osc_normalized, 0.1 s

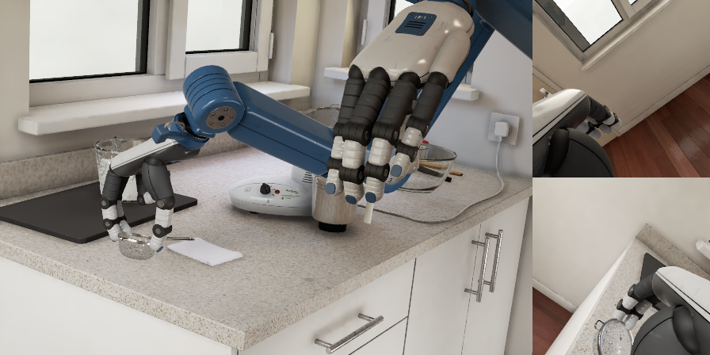R 669 -612 79, 0 0 -100, 0 -100 0, 59, tips 22 26 176, 34 104 178, 9 106 178, -15 61 79, -31 59 72. L 827 -106 318, 0 0 -100, -100 0 0, 136, tips 21 15 175, 30 -148 177, 6 -149 178, -18 -150 173, -40 -147 146. Camera 1674 309 532, -81 -54 -24, -57 82 8

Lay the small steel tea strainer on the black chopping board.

[0.000, 0.000, 0.000, 0.000, 0.000, 0.000, 0.36, 0.000, 0.000, 0.000, 0.000, 0.000, 0.000, 0.000, 0.000, 0.000, 0.000, 0.000, 0.000, 0.000, 0.000, 0.000, 0.000, 0.000, 0.000, 0.000, 0.000, 0.000, -1.00, 0.000, 0.000, 0.000, 0.000, 0.000, 0.000, 0.000, 0.000, 0.000, 0.000, 0.000, 0.000, 0.000, 0.000, 0.000]
